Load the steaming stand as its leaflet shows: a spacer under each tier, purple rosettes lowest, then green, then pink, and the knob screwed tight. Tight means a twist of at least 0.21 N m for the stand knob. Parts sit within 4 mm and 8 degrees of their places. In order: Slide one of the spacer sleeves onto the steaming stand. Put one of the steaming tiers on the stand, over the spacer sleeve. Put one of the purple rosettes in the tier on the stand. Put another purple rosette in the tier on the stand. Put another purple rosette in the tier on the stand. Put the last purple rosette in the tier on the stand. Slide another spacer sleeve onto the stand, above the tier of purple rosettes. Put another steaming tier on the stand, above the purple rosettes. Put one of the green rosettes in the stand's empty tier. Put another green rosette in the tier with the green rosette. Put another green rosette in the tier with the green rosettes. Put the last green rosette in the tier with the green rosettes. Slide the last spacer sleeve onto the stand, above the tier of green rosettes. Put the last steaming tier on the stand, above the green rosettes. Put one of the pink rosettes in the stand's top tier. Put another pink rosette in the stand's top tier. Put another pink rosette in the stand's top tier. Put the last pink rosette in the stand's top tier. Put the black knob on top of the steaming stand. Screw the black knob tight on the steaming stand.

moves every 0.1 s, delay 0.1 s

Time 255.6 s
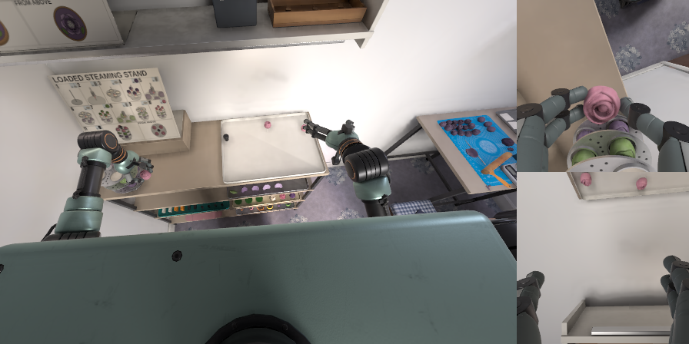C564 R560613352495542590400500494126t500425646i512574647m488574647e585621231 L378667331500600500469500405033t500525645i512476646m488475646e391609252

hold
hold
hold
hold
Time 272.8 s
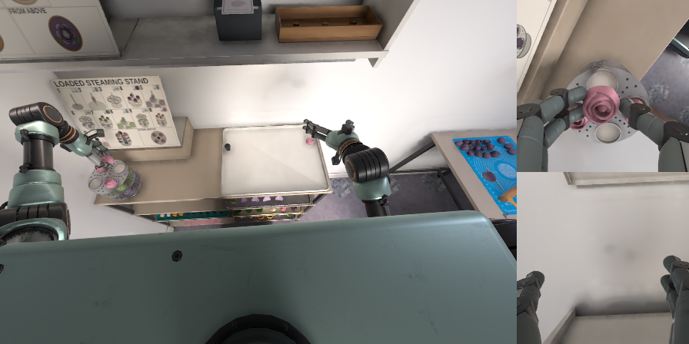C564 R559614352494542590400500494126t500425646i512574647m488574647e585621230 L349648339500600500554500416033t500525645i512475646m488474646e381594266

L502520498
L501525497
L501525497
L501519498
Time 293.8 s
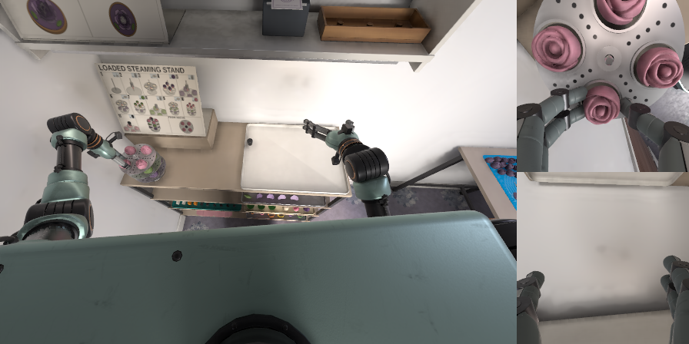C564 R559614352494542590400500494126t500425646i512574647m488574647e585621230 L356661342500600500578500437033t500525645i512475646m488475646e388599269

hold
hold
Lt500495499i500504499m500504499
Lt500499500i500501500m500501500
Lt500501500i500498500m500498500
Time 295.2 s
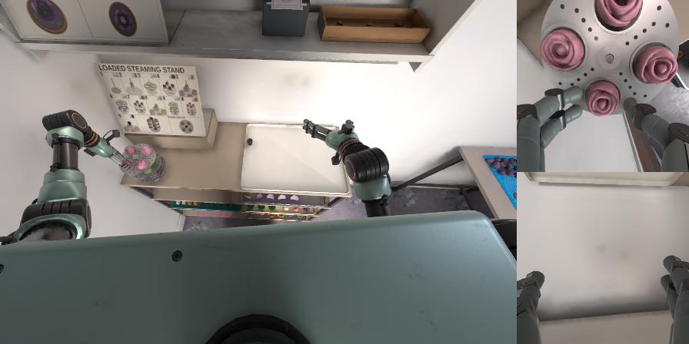C564 R559614352494542590400500494126t500425646i512574647m488574647e585621230 L356658343500600501577500436045t500531645i512470646m488469646e388599269

L526478484499497500500
L537489479500496500500
L543498476500495500500
L545502475500495499500
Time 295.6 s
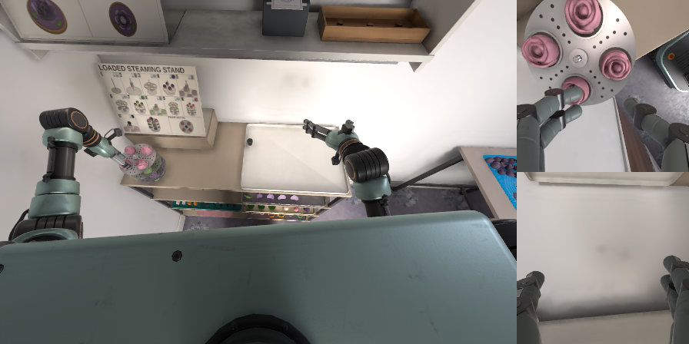C564 R559614352494542590400500494126t500425646i512574647m488574647e585621230 L369651335499600500580501440045t500532645i512470646m488469646e385602257

L538502479500496499500
L530502484499497499500
L519501490499498499500
hold
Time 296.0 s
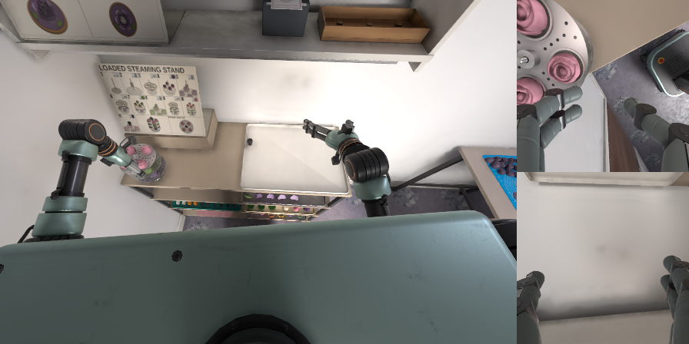C564 R559614352494542590400500494126t500425646i512574647m488574647e585621230 L382652328500600500583500444045t500532645i512470646m488469646e386605250

L502499499
hold
hold
B500500497
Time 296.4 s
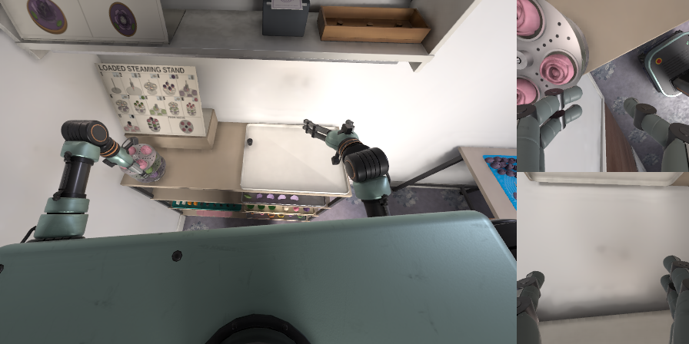C564 R559614352494542590400500494126t500425646i512574647m488574647e585621230 L382652328500600500583500444045t500532645i512470646m488469646e386605250

B500500490
B500500478
B500500465
B500500454
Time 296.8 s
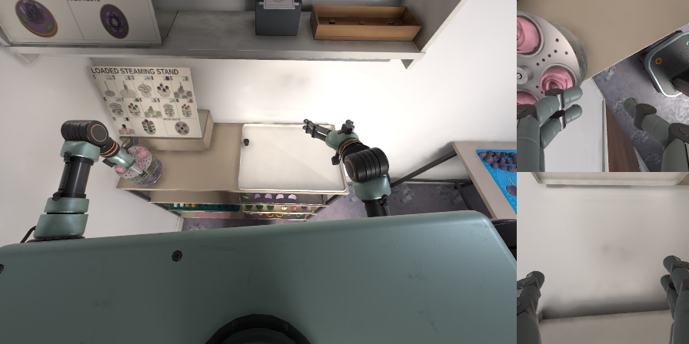C564 R559613352494542590400500494126t500425646i512574647m488574647e585621230 L382652328500600500583500444045t500532645i512470646m488469646e386605250

B500500444
B500500436
B500500427
B500500422
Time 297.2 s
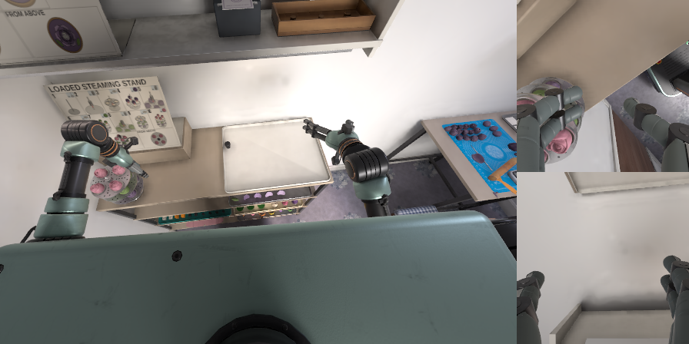C564 R559614352494542590400500494126t500425646i512574647m488574647e585621230 L382652328500600500583500444045t500532645i512470646m488469646e386605250

B500500418
B500500418
B500500416
B500500421
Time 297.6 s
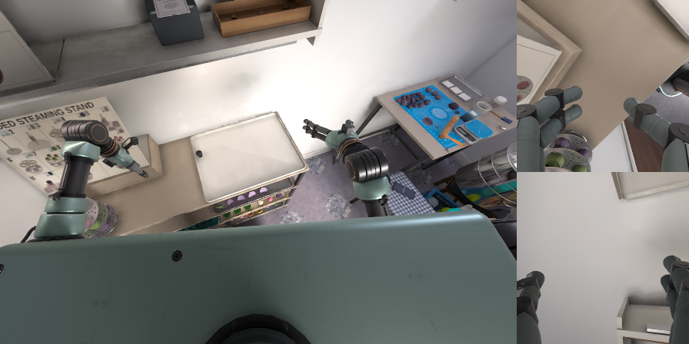C564 R559614352494542590400500494126t500425646i512574647m488574647e585621230 L382652328500600499583500444045t500532645i512470646m488469646e386605250

B500500424
B499500428
B499500438
B500500446
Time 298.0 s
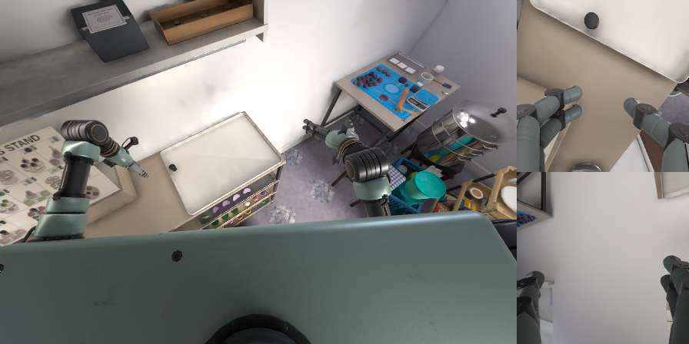C564 R559614352494542590400500494126t500425646i512574647m488574647e585621230 L382652328500600499583500444045t500532645i512470646m488469646e386605250

B500500456
B500500467
B500500480
B500500492
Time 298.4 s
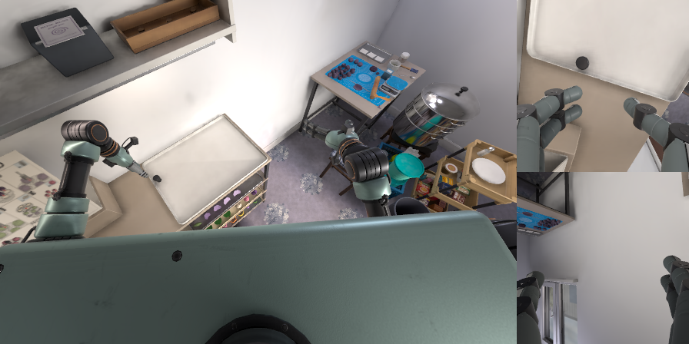C564 R559614352494542590400500494126t500425646i512574647m488574647e585621230 L382652328500600499583500444045t500532645i512470646m488469646e386605250

hold
hold
hold
hold
